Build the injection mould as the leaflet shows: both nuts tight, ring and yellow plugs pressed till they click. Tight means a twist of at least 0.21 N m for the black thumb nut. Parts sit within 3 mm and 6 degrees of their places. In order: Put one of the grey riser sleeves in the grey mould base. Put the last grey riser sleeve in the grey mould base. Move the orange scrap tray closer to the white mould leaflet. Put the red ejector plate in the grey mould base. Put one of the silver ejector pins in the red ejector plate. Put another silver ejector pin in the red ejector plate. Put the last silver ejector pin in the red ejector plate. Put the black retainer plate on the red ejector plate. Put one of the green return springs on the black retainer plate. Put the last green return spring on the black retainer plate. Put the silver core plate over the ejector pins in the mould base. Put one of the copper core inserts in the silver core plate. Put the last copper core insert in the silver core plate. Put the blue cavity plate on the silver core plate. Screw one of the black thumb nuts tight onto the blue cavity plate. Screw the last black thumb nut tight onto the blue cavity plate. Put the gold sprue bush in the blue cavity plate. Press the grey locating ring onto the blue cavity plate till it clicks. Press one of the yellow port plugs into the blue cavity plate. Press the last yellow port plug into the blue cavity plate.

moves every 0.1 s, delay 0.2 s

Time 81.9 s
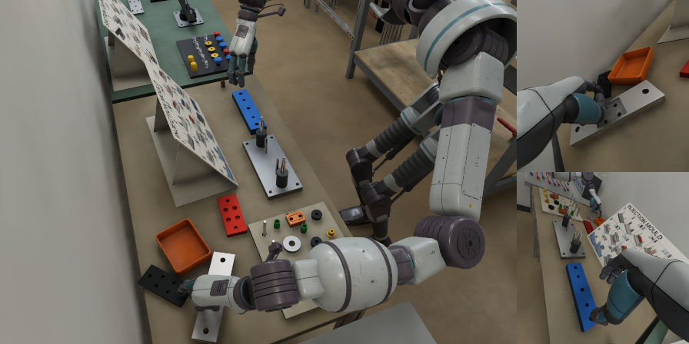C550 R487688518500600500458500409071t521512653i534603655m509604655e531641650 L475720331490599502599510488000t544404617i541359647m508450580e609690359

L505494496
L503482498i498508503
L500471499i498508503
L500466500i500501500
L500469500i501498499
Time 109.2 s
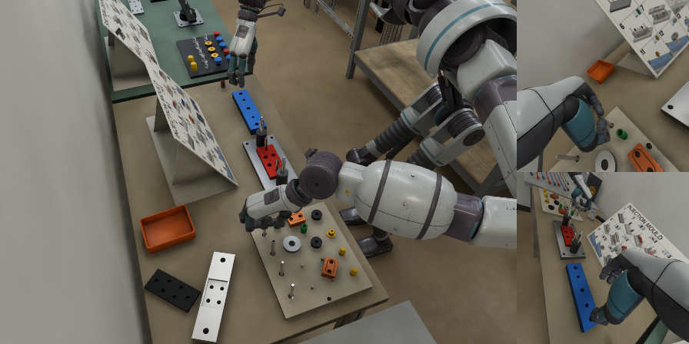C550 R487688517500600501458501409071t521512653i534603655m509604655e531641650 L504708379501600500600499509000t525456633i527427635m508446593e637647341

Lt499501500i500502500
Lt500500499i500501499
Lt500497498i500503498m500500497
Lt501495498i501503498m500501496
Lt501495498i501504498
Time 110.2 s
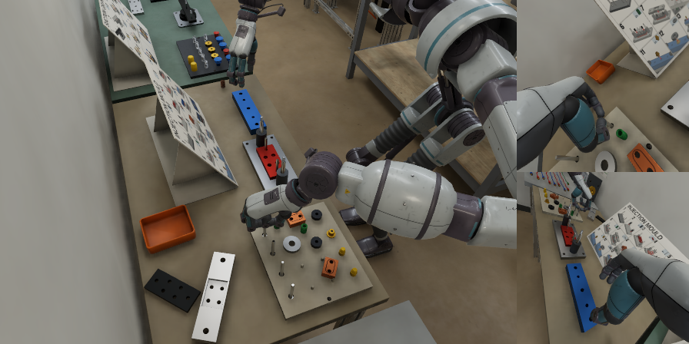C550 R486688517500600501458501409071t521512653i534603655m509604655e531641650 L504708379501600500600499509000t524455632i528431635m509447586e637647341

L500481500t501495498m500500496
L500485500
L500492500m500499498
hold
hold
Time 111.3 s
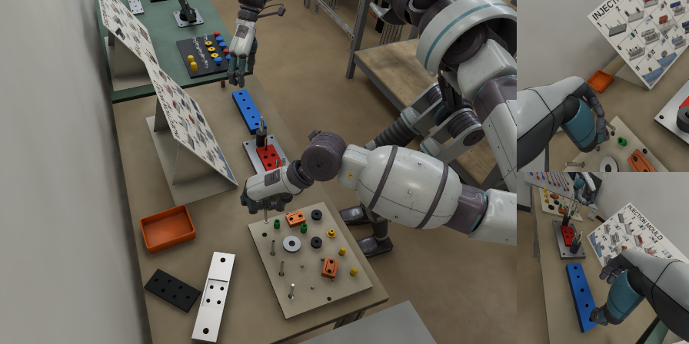C550 R487688517500600501458501409071t521512653i534603655m509604655e531641650 L504695388500600501600500500000t524454633i527431635m509444578e634647341

L501489555501516501500
L500488556501516502500
L500488556501516502500
L500488556501516501500
L500488556501516501500e463519511
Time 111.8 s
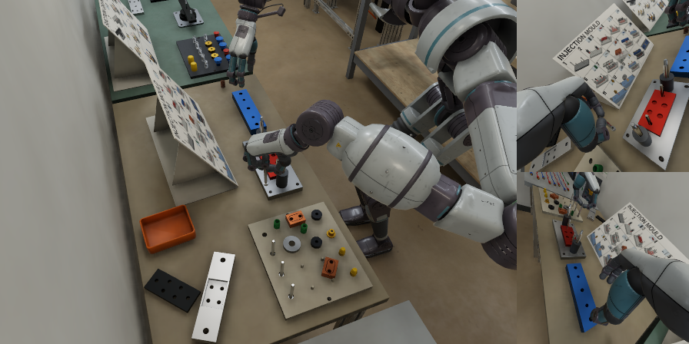C550 R487688517500600501458501409071t521512653i534603655m509604655e531641650 L504689416497600502596503473000t524454633i527431635m509444578e620659344

L500491554501515501500e463518512
L500505544501513502500
L501522533501510501500
L500530518
L500529508501502500500
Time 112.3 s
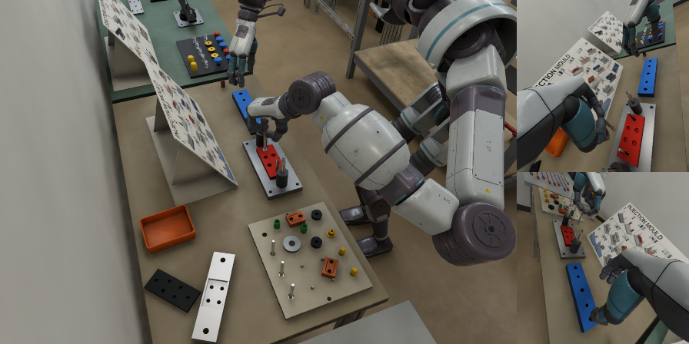C550 R486688518500600501458501409071t521512653i534603655m509604655e531641650 L503687442495600503586506450000t524454633i527431635m509444578e605669350

L500523502
L501516501
L500508500
hold
L500500500
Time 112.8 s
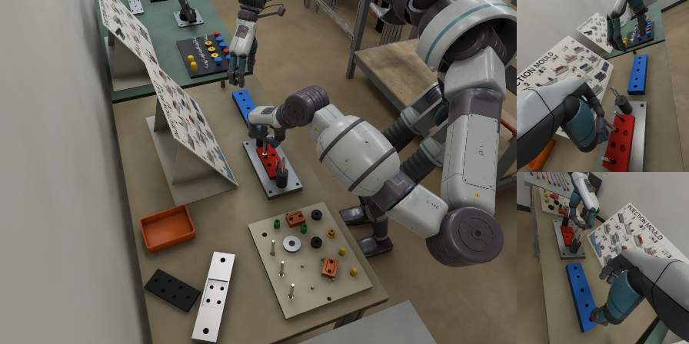C550 R486688517500600501458501409071t521512653i534603655m509604655e531641650 L504698445495600505585506447000t524454633i527431635m509444578e607673351

hold
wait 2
L502500501500501501500
L504501501
L504501501500500501500
hold
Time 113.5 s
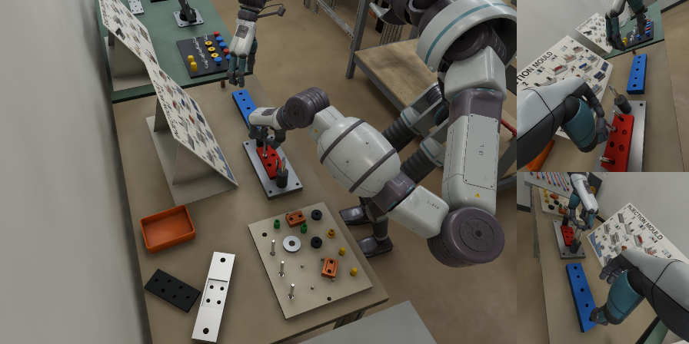C550 R486688517500600501458501409071t521512653i534603655m509604655e531641650 L504699445494600505584507447000t524454633i527431635m509444578e608673351

L500500500
hold
hold
hold
L500500499
L499500499
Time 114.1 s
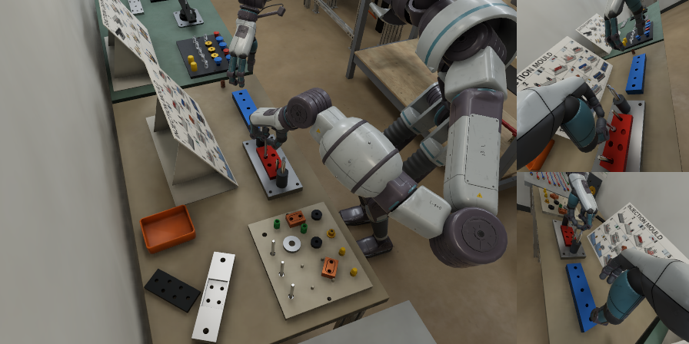C550 R486688517500600501458501409071t521512653i534603655m509604655e531641650 L505699446494600505584508447000t524454633i527431635m509444578e608673351

L499502499
L500505500
hold
L500502500
hold
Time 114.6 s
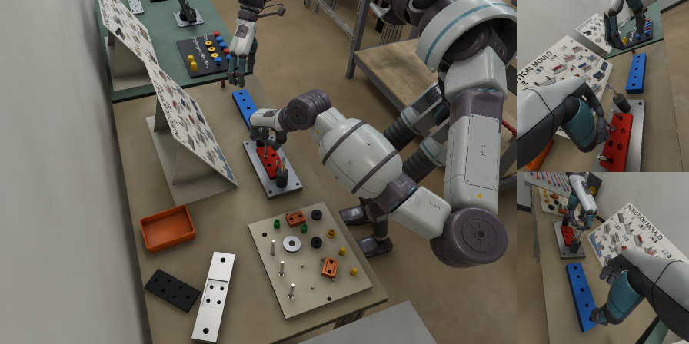C550 R486688517500600501458501409071t521512653i534603655m509604655e531641650 L505700445494600505584508447000t524454633i527431635m509444578e609673351

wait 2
L500501500
L500503500t502496499i501504498
L500503500t500499500i500501500
L500502500t500501500i500499500
hold
Lt500501499i500499499
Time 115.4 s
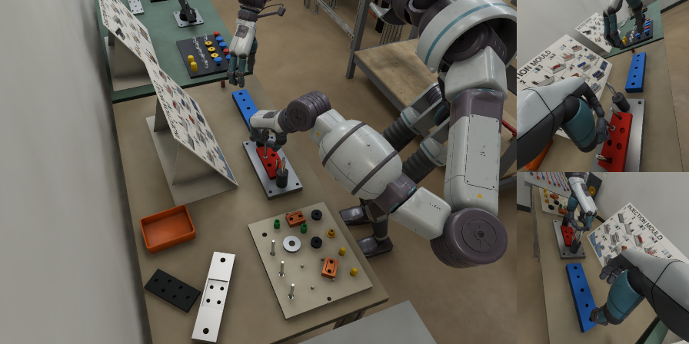C550 R486688517500600501458501409071t521512653i534603655m509604655e531641650 L504701445494600505584508447000t525455633i527431636m509444578e609674351

Lt500501500
Lt500503500i500497500
Lt500507500i499492500m500501504
Lt500506500i499493500m500501507
Lt500503500m500500507
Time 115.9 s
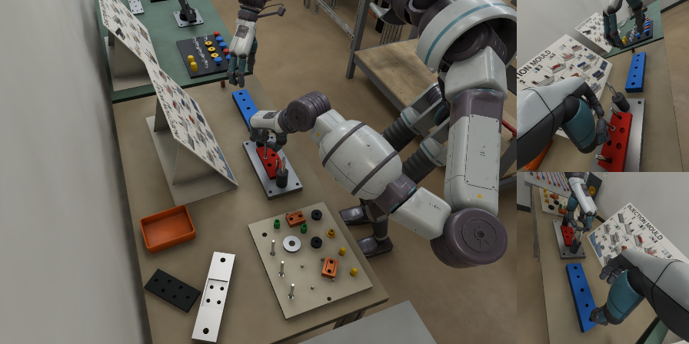C550 R486688517500600501458501409071t521512653i534603655m509604655e531641650 L504701445494600505584508447001t524457633i527428635m509444578e609674351

L500499500m500500507
L500489500m500500507
L500475499
L500463490500499500500m500501504
L501459477499498499500
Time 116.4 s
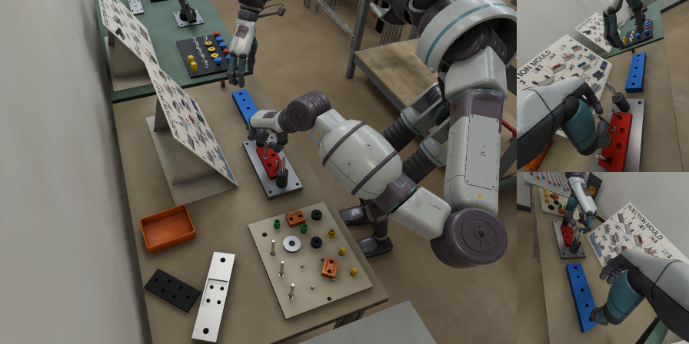C550 R486688517500600501458501409071t521512653i534603655m509604655e531641650 L504699445494600505584508447008t524462633i526422635m509445590e608672350

L502470461499497499500
L503488449500496498500
L503503441500495498500m500500501
L502506439499494498500e541468487
L502507440499494498500
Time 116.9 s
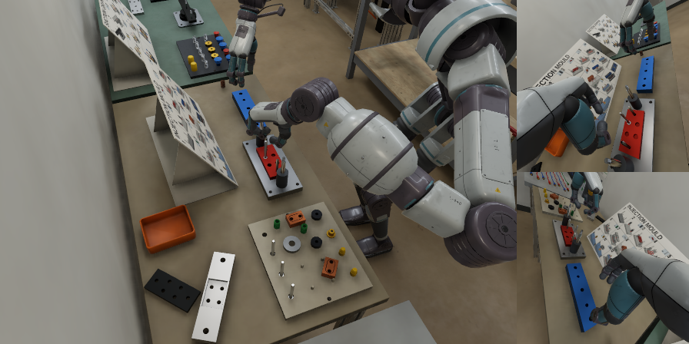C550 R486688518500600500458500409071t521512653i534603655m509604655e531641650 L505686429495600504587506451007t524462633i526422635m509446592e619660345

L502506441499494498500
L502506441499495499500
L502506441498495499500
L502506440498494499500
L502506441499494498500
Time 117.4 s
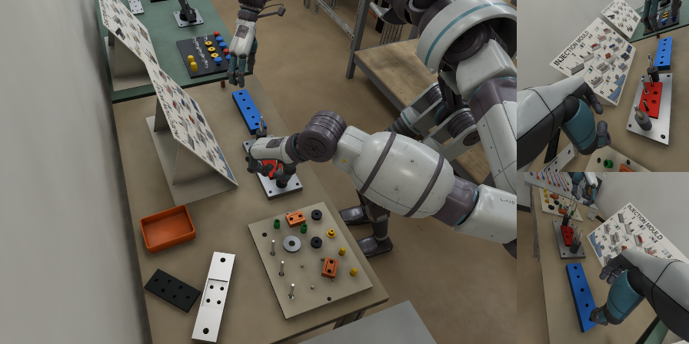C550 R486688518500600500458500409071t521512653i534603655m509604655e531641650 L507689399498600502591503459007t524462633i526422635m509446593e636645341

L502506444499495498500
L502506448499495499500
L502508456498496499500
L502509465498496499500
L501511478
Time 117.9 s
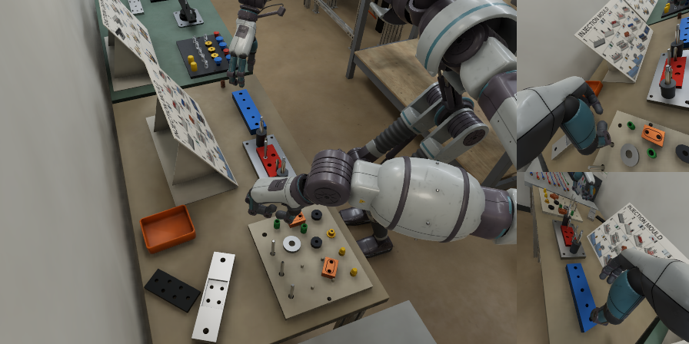C550 R486688517500600500458500409071t521512653i534603655m509604655e531641650 L508692371500600501595500468007t524462633i526422635m509446593e643636341

L500511488
L500508495
L500504499
hold
hold
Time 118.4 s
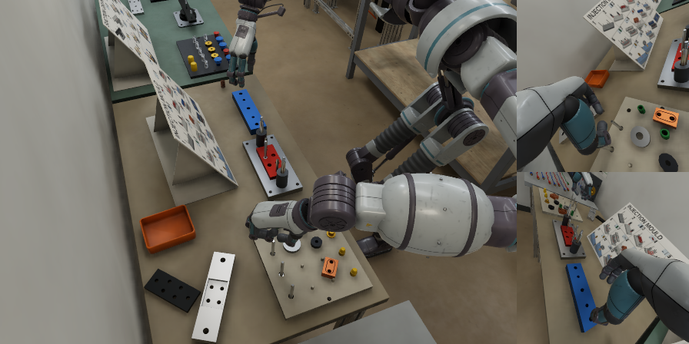C550 R486688517500600501458501409071t521512653i534603655m509604655e531641650 L508696362501600499596499470007t524462633i526422635m509446593e644635341

hold
L501508504
L502517508501499500500
L502525508
L501525504t500499500i500501500
L500520500t500495500i501505500
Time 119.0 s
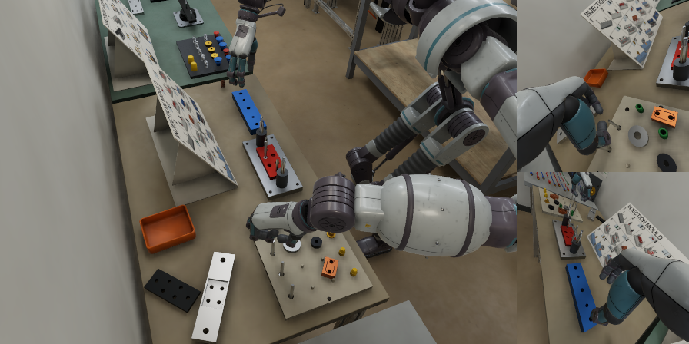C550 R486688517500600501458501409071t521512653i534603655m509604655e531641650 L509701365501600500596499471007t524462633i526422635m509446593e644636341

L500513500
L500506500i501505500
Lt500498500i500505500
L500500500t500498500i500505500
Lt500497500i500505500
